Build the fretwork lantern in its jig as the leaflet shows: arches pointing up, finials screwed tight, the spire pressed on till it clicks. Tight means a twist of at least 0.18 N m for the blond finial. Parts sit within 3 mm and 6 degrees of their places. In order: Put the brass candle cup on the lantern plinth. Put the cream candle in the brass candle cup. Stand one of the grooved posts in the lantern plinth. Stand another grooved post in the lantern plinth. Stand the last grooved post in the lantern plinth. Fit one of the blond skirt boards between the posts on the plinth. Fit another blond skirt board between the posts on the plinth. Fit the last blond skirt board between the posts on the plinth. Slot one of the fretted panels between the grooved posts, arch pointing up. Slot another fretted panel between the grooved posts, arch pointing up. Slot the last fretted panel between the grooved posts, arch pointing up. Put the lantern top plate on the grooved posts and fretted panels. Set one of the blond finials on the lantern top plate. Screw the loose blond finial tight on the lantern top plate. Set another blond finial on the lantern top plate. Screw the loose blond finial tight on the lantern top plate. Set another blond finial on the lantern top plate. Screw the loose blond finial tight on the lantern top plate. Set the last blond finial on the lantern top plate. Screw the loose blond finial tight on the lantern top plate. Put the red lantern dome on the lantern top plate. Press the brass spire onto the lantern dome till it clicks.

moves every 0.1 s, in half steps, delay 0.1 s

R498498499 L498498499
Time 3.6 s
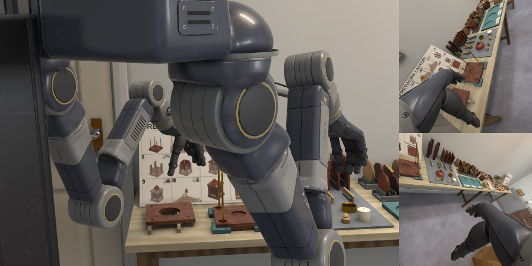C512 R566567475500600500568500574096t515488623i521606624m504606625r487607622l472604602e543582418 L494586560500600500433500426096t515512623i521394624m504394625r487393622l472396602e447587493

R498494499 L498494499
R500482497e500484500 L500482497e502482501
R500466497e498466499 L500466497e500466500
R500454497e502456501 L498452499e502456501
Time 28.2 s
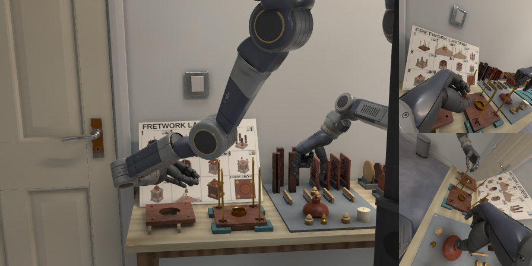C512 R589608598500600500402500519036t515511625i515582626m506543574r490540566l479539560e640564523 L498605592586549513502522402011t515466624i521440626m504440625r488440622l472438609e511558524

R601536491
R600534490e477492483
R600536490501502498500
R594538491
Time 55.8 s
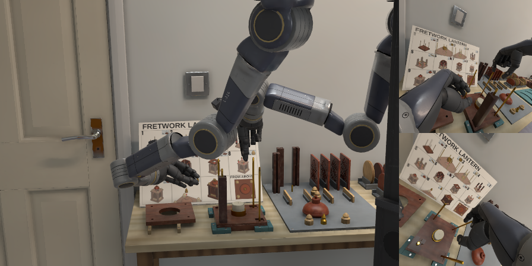C512 R540591610500600499498501600021t515522625i515572626m506544574r490541566l479540559e613568563 L498605592586549513502522402011t515466624i521440626m504440625r488440622l472438609e511557524

R561504583
R556504586500498500500
R552504591
R550504592
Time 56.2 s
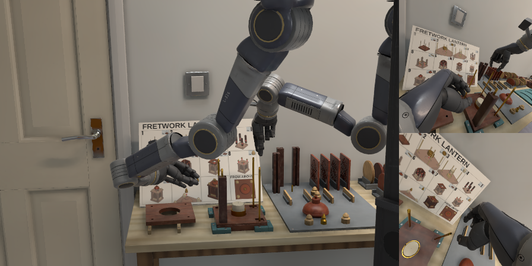C512 R552592628500600499496501600021t515522625i515572626m506544574r490541566l479540559e618569565 L498605592586549513502522402011t515466624i521440626m504440625r488440622l472438609e511557524

R552504591
R551504588503498500500
R547504587
R544506584
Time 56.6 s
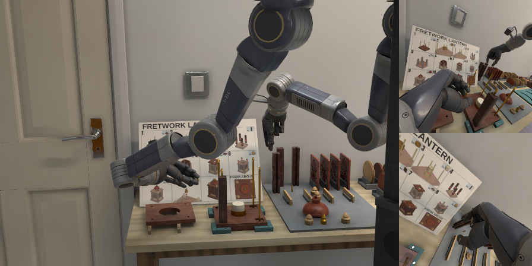C512 R563594648500600499495501600021t515522625i515572626m506544574r490541566l479540559e617567570 L498605592586549513502522402011t515466624i521440626m504440625r488440622l472438609e511557524

R534514565
R526518543
R514512520
hold
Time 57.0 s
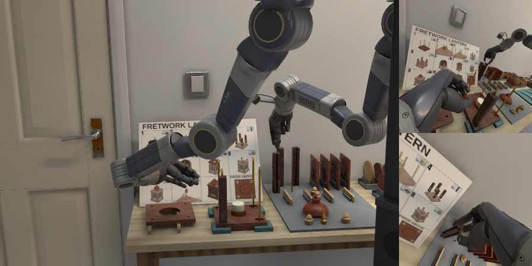C512 R569597661500600499495501600021t515522625i515572626m506544574r490541566l479540559e616566574 L498605592586549513502522402011t515466624i521440626m504440625r488440622l472438609e512557524

hold
hold
hold
hold
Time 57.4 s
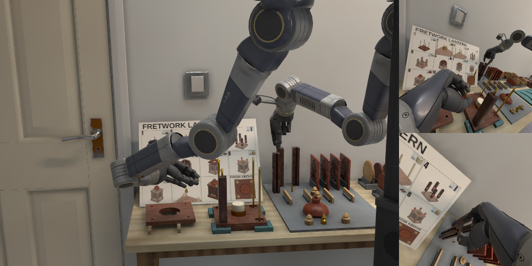C512 R569597662500600500495500600021t515522625i515572626m506544574r490541566l479540559e616566574 L498605592586549513502522402011t515466624i521440626m504440625r488440622l472438609e512557524

hold
hold
R500500497
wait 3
R501512498500498500500
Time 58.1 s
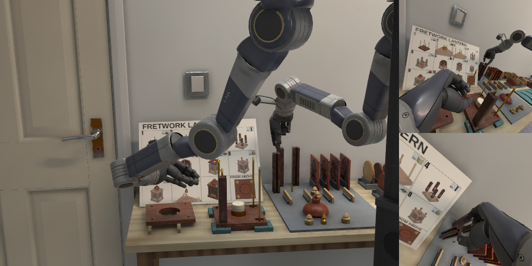C512 R569597661500600500495500600021t515522625i515572626m506544574r490541566l479540559e616566574 L498605592586549513502522402011t515466624i521440626m504440625r488440622l472438609e512557524

R501524498500496500500
R501532498
R501530498500498500500
R503528497
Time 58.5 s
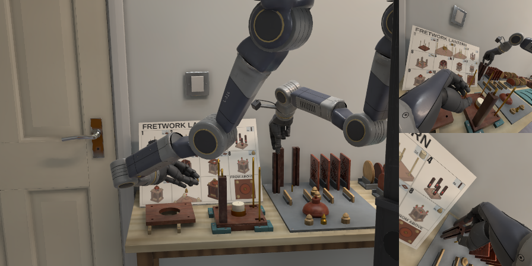C512 R569602661500600500493500600021t515522625i515572626m506544574r490541566l479540559e617567573 L498605592586549513502522402011t515466624i521440626m504440625r488440622l472438609e512557524

R503524497
R503514497
hold
hold
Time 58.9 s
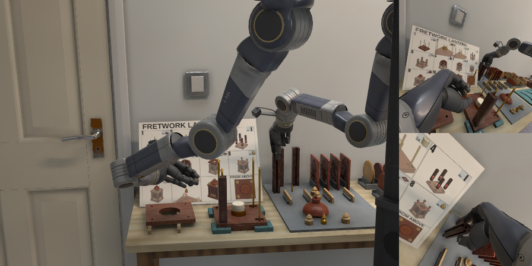C512 R569607661500600500493500600021t515522625i515572626m506544574r490541566l479540559e618567572 L498605592586549513502522402011t515466624i521440626m504440625r488440622l472438609e512557524

R503500500
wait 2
R501498498
hold
Rt500505500i500495500
Ri500494500
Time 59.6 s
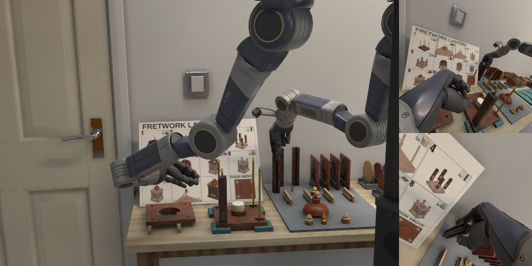C512 R569607661500600500493500600019t515523625i515571626m506544574r490541566l479540559e618567572 L498605592586549513502522402011t515466624i521440626m504440625r488440622l472438609e511557524

Rt500505500i500494500
Rt500505500i500494500
Rt500505500i500494500
Rt500505500i500493500
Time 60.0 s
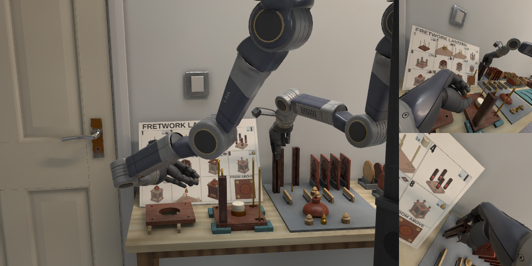C512 R569607661500600500493500600010t515529625i515565626m506544574r490541566l479540559e618567572 L498605592586549513502522402011t515466624i521440626m504440625r488440622l472438609e511557524

Rt500505499i500493498
Rt501513496i502485495m500500497r500500497l500500498
Rt502522492i504478491
Rt503524491m500500497r500500497l501500497
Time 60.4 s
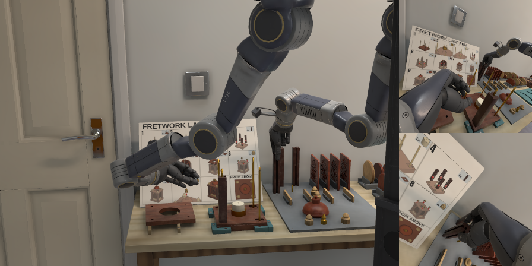C512 R569607661500600500493500600008t515529625i515562626m506544572r490541564l479540558e618567572 L498605592586549513502522402011t515466624i521440626m504440625r488440622l472438609e511557524

Rt502525491i504477491m500500497r500500497
Rm500500497r500500497l501501498
Rt502523492m500500497r500500497l500500498
Rm500500497r500500497l500500498
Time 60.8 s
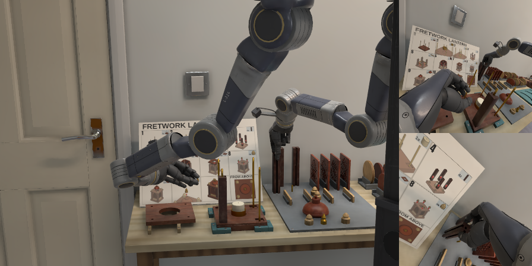C512 R569607661500600500493500600008t515530624i516562626m506544569r490541561l479540555e618567572 L498605592586549513502522402011t515466624i521440626m504440625r488440622l472438609e512557524

hold
Rm500500497r500501497l500501498
R501494498
R501472498t503524492m500500497l500501498
R503450497
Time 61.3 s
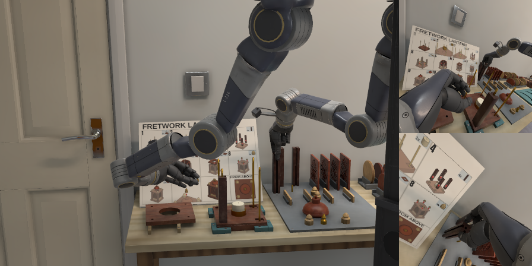C512 R569606661501600500493500600008t515530624i516562626m506544565r490541557l479541552e618567572 L498605592586549513502522402011t515466624i521440626m504440625r488440622l472438609e512557524

R496440486m500501498r499501499l500501499
R488440471
R474434450
R465428433
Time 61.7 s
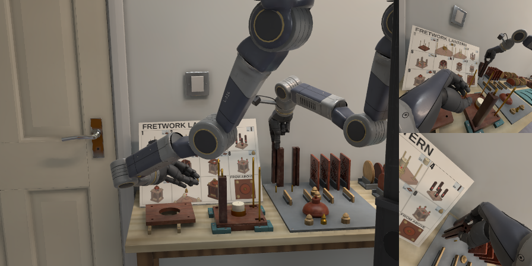C512 R567593657500600500493500600008t515530624i516562626m506545563r490542556l478542551e616567572 L498605592586549513502522402011t515466624i521440626m504440625r488440622l472438609e512557524

R461426425
R461428425
R461428425
R460426427
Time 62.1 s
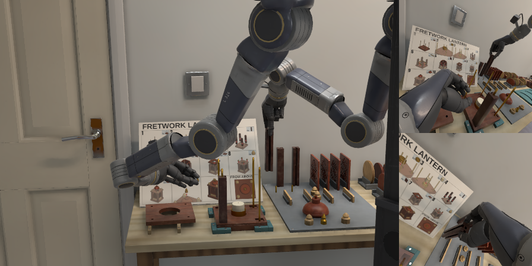C512 R558578641500600500493500600008t515530624i516562626m506545563r490542556l478542551e612566571 L498605592586549513502522402011t515466624i521440626m504440625r488440622l472438609e511557524

R460426427
R460426430
R460436430
R463452432
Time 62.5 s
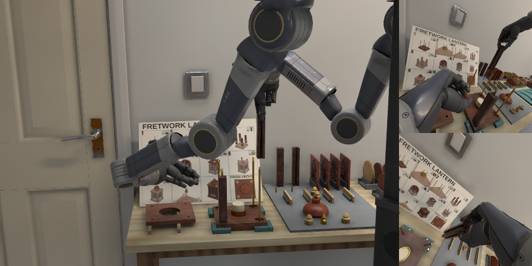C512 R549562626500600500493500600008t515530624i516562626m506545563r490542556l478542551e603562572 L498605592586549513502522402011t515466624i521440626m504440625r488440622l472438609e511557524

R475482452
R485508474
R496512489
R503504497
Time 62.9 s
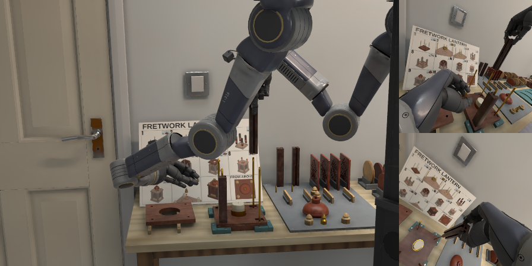C512 R544560617501600500493500600008t515530624i516562626m506545563r490542556l478542551e600561571 L498605592586549513502522402011t515466624i521440626m504440625r488440622l472438609e511557524

hold
hold
hold
hold
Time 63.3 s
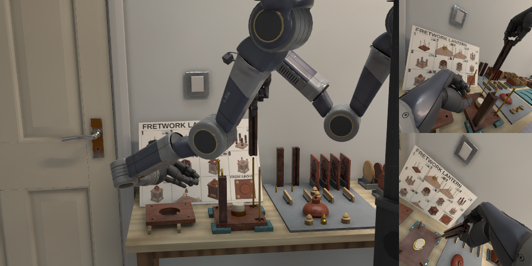C512 R544560617501600500493500600008t515530624i516562626m506545563r490542556l478542551e600561571 L498605592586549513502522402011t515466624i521440626m504440625r488440622l472438609e511557524

hold
R502502501500502500500
R502506504500504500500
R503508505500504500500
R505508504t504524492r500501499
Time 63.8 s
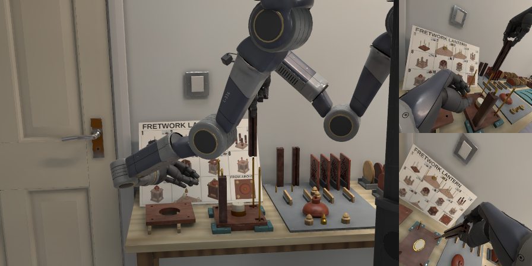C512 R544561618501600500495500600008t515530624i516562626m506545563r490542556l478542551e600561571 L498605592586549513502522402011t515466624i521440626m504440625r488440622l472438609e511557524

R504508501
R504508498
R504508498
R503508500
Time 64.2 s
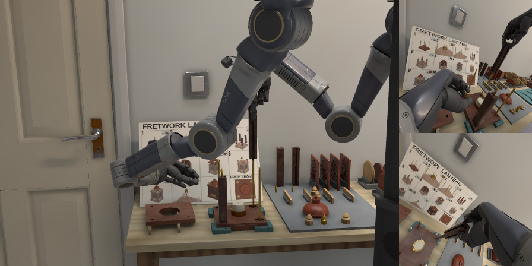C512 R544563618501600500495500600008t516530625i516562626m506545563r490543556l478542551e601562570 L498605592586549513502522402011t515466624i521440626m504440625r488440622l472438609e511557524

R503506500
hold
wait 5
R506498500
hold
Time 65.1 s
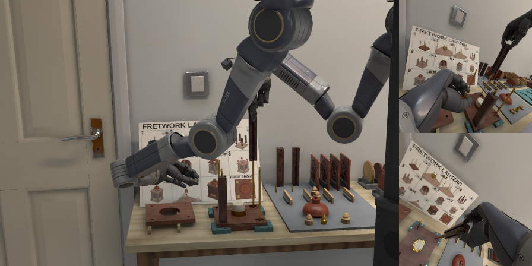C512 R544564618501600500495500600008t516530625i516562626m506545563r490543556l478542551e602562570 L498605592586549513502522402011t515466624i521440626m504440625r488440622l472438609e511557524

hold
hold
R503526500
R502554501
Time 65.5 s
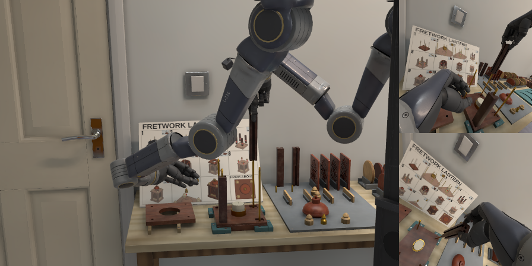C512 R544566618501600500495500600008t516530625i516562626m506545563r490543556l478542551e603563569 L498605592586549513502522402011t515466624i521440626m504440625r488440622l472438609e511557524

R504570501
R504576501
R503578500
R501580498
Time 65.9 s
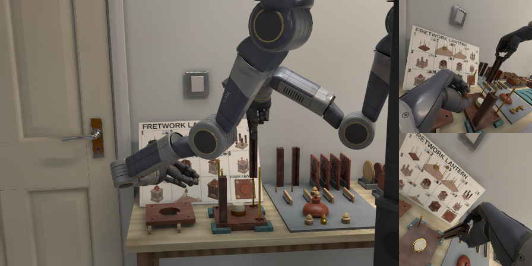C512 R544582618501600500495501600008t516530625i516562626m506545563r490543556l478542551e611567566 L498605592586549513502522402011t515466624i521440626m504440625r488440622l472438609e511557524

R501582498
R503580500
R503564500
R503546500
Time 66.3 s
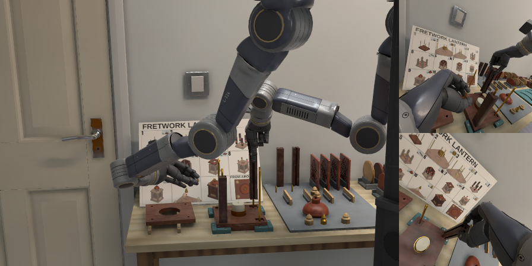C512 R544599618501600500495501600008t516530625i516562626m506545563r490543556l478542551e616568563 L498605592586549513502522402011t515466624i521440626m504440625r488440622l472438609e511557524

R501530498
R501520498t501517494i502484494
R501510498t501514496i502487496
hold
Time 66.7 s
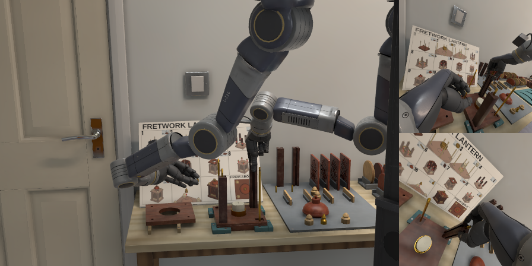C512 R544604618501600500495500600009t516530624i516562626m506545563r490543556l478542551e618569563 L498605592586549513502522402011t515466624i521440626m504440625r488440622l472438609e511557524

Ri502487496
Rt502517495i502484495
hold
hold
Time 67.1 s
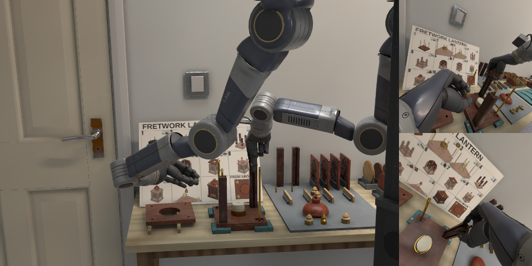C512 R544604618501600500495500600009t515530625i516562626m506545563r490543556l478542551e618569563 L498605592586549513502522402011t515466624i521440626m504440625r488440622l472438609e511557524

hold
R500500500
hold
Rt502518494i502483494
Rt503520493i503481493
Rt503523492i503479492
Rt501512497i501489497
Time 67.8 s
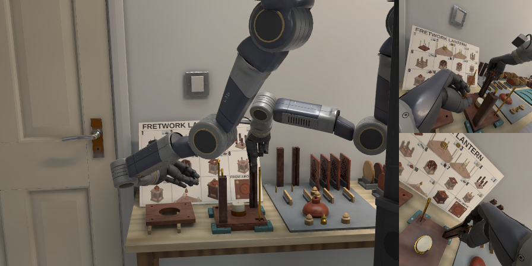C512 R544604618501600500495500600008t515530624i515562626m506545563r490543556l478542551e618569563 L498605592586549513502522402011t515466624i521440626m504440625r488440622l472438609e511557524

Rt500499500i500501500
Rt500498500i500502500
Rt500497500i500503500
Rt501497500i500503500
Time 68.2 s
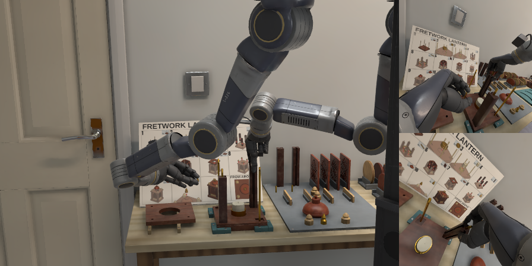C512 R544604618501600500495500600013t515527625i515564626m506545563r490543556l478542551e617569563 L498605592586549513502522402011t515466624i521440626m504440625r488440622l472438609e511557524

Rt501493500i500508500m500500502r500499502l500499501
Rm500497504r501497503l501498505
Rt500497500m500499506r500498506l500499503
Rr500499504l501498504
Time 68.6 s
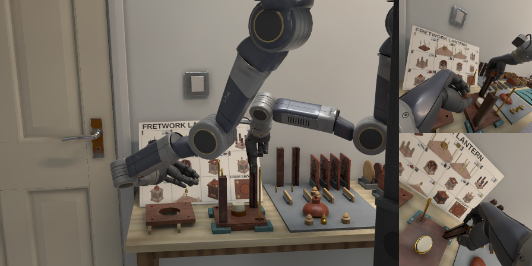C512 R544604618501600500495500600021t515521625i515572626m506543566r490540559l478540555e617569563 L498605592586549513502522402011t515466624i521440626m504440625r488440622l472438609e511557524

Rm500500505l501498503
Rm500498507r500500502
Rm500499508r500500502l500500502
R501490498m500500508r500500502
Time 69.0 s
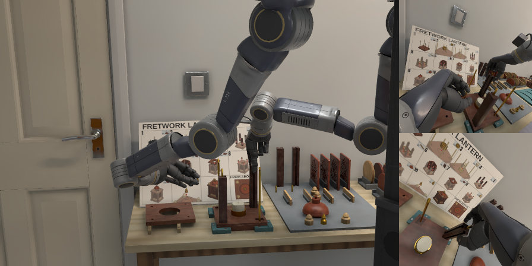C512 R544604618500600500495500600021t515521625i515573626m506542572r490540563l479538558e618569563 L498605592586549513502522402011t515466624i521440626m504440625r488440622l472438609e511557524

R500466500m500502506r500500502l500500501
R502444501r500500502l500500501
R507440501m500500499r500500502
R519452508503500500500
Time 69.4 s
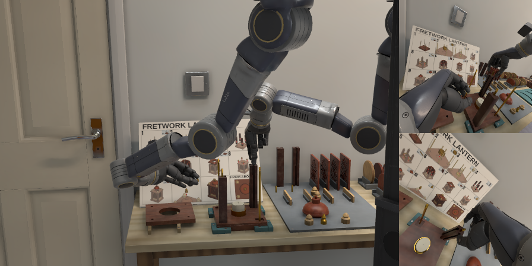C512 R544594618501600500495500600022t515521625i515573626m506543577r490540565l478539559e615568564 L498605592586549513502522402011t515466624i521440626m504440625r488440622l472438609e511557524

R537474524507500501500m500500498
R556490539510500501500
R571498552513500500500m500500499
R576504562513500500500m500500499
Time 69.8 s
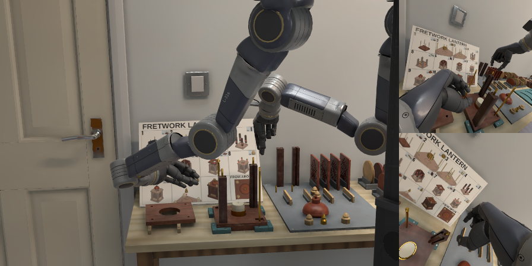C512 R555591627500600507495493600021t515521625i515573626m506543575r490540566l478539559e622570562 L498605592586549513502522402011t515466624i521440626m504440625r488440622l472438609e511557524

R575506566512500502500
R568504571512500502500
R563502577513500500500
R559504582510500501500
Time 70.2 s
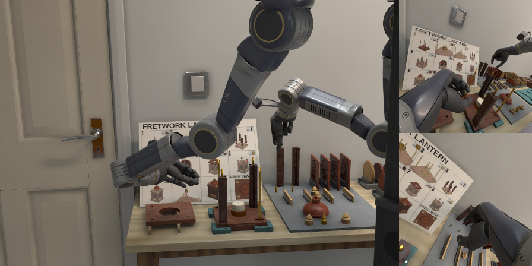C512 R569592643500599515495485599021t515521625i515573626m506543575r490540566l478539559e628571560 L498605592586549513502522402011t515466624i521440626m504440625r488440622l472438609e511557524

R557506582510500501500
R552504584510500501500
R548506585510500501500
R547506587510500501500
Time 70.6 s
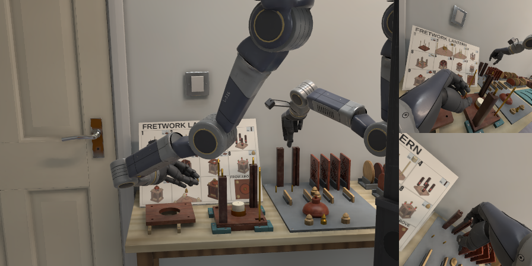C512 R581593662499598521495479598021t515521625i515573626m506543575r490540566l478539559e626570563 L498605592586549513502522402011t515466624i521440626m504440625r488440622l472438609e511557524

R547508584509500502500
R542512575509500502500
R533518557507500501500
R520516535
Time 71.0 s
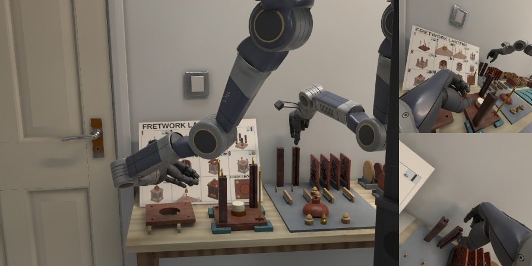C512 R590596678499596527495473596021t515521625i515573626m506543575r490540566l478539559e623569569 L498605592586549513502522402011t515466624i521440626m504440625r488440622l472438609e511557524

hold
hold
hold
hold
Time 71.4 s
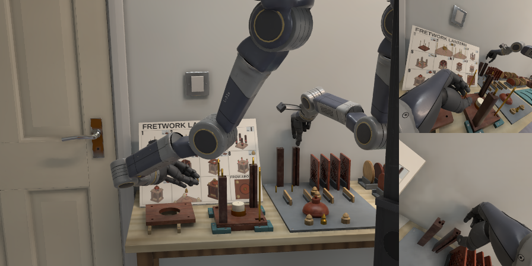C512 R590597680499596527495473596021t515521625i515573626m506543575r490540566l478539559e623569570 L498605592586549513502522402011t515466624i521440626m504440625r488440622l472438609e512557524

hold
R501512498502498501500
R501526498502496501500
R503530497
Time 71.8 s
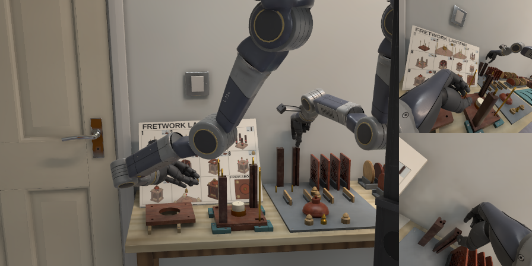C512 R590600680498596528493472596021t515521625i515573626m506543575r490540566l478539559e624569569 L498605592586549513502522402011t515466624i521440626m504440625r488440622l472438609e511557524

R503526497
R501526498
R501524498
R501514498
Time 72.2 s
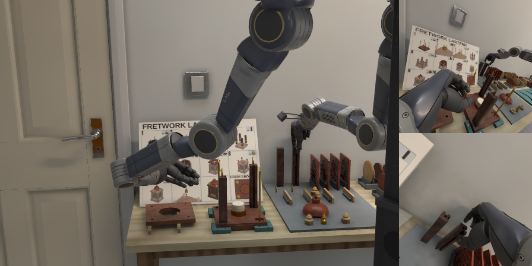C512 R590606680498596528493472596021t515521625i515573626m506543575r490540566l478539559e624569568 L498605592586549513502522402011t515466624i521440626m504440625r488440622l472438609e511557524

hold
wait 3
Rt500506500i500493500
hold
Ri500493500
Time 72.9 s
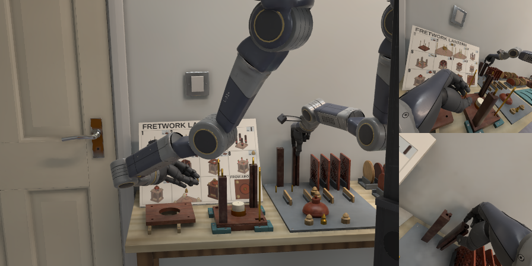C512 R590607680498596528493472596017t515524625i515569626m506543575r490540566l478539559e624569568 L498605592586549513502522402011t515466624i521440626m504440625r488440622l472438609e511557524

Rt499505500i500493500
Rt499505500i500493500
Rt500501500i500496499
Rt501509497i502489496m500500498r500500499l501501499
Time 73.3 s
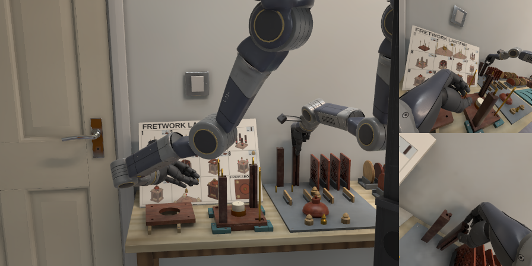C512 R590606680498596528493472596011t515527625i515564627m506543575r490540566l478539559e624569568 L498605592586549513502522402011t515466624i521440626m504440625r488440622l472438609e511557524

Rt502519494i503481493m500500497r500500497l501501498
Rt503525491i504478491m500500497l501501497
Rm500500497r500500497
Ri504478491m500500497r500500497l500500498
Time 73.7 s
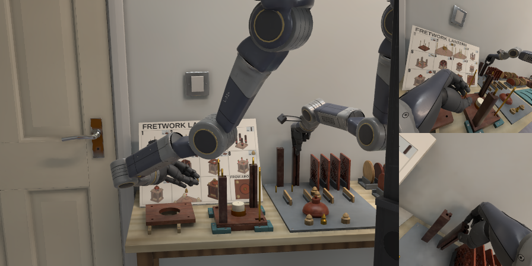C512 R590607680498596528493472596009t515529624i516562626m506543572r490540563l479540557e624569568 L498605592586549513502522402011t515466624i521440626m504440625r488440622l472438609e511557524

Ri503477491m500500497r500500497l500500498
Rm500500497r500500497l500500498
hold
Rm500500497r500501497l500501498
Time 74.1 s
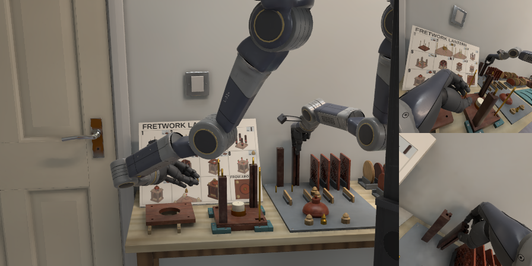C512 R590607680498596528493472596008t515529624i516562626m507544568r490540560l479540554e624569568 L498605592586549513502522402011t515466624i521440626m504440625r488440622l472438609e511557524

hold
R501482498m500500497l500501498
R501456498r500501499
R500428494
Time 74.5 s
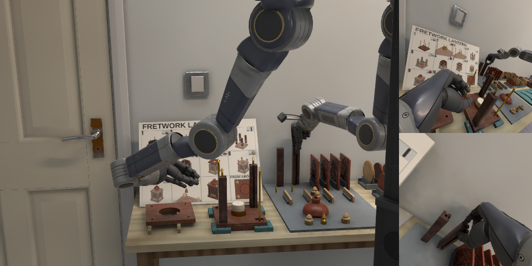C512 R590602680498596528493472596008t515529624i515562626m507544564r490541557l478541552e624569569 L498605592586549513502522402011t515466624i521440626m504440625r488440622l472438609e511557524

R496408489t503523493m500501498r499501499l500501499
R489402475
R480408459498498499500
R468424444
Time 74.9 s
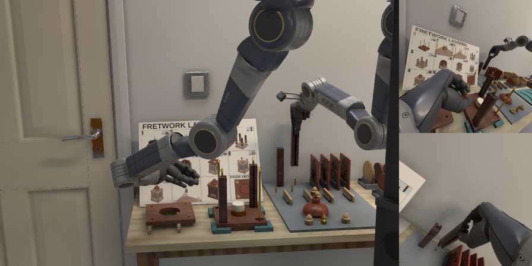C512 R588583675498596528493472596009t515529624i515561625m507545562r490542556l478542551e623569569 L498605592586549513502522402011t515466624i521440626m504440625r488440622l472438609e511557524

R457440430
R452456417
R447468411497498500500
R446474410
